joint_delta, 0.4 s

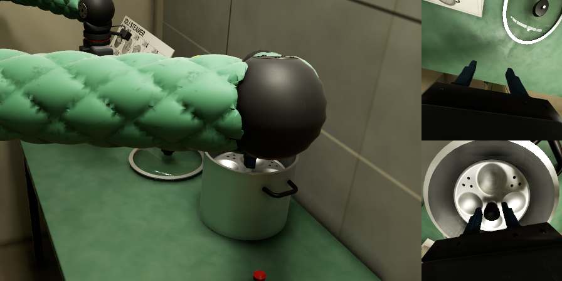R joints 99 42 -110 104 -87 75 -89, 776 -177 939, 0 0 -100, -52 -86 0, 43. L joints 80 62 -82 134 -94 92 -107, 552 236 982, 0 0 -100, 0 -100 0, 66. Torso joints 671. Base. Camera 190 -975 1485, 46 76 -46, 88 -48 7

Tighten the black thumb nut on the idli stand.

R498501504501499503001500 L501500501500502501500500 T497
